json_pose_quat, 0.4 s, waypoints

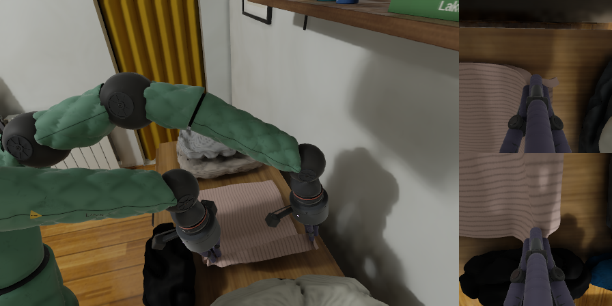R 416 407 107, 12 17 -98, 95 -29 7, 7. L 601 584 106, 18 13 -97, 95 -29 14, 7. Camera 632 164 645, -44 67 -59, 85 53 -3
{"right": {"position": [0.416, 0.407, 0.107], "rotation": [0.032, -0.797, -0.594, -0.099], "gripper": 0.007}, "left": {"position": [0.601, 0.584, 0.106], "rotation": [0.004, 0.795, 0.596, 0.112], "gripper": 0.007}}

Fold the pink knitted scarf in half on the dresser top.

{"right": {"position": [0.383, 0.447, 0.206], "rotation": [0.088, -0.791, -0.600, -0.082], "gripper": 0.005}, "left": {"position": [0.562, 0.628, 0.205], "rotation": [0.043, 0.785, 0.592, 0.177], "gripper": 0.006}}
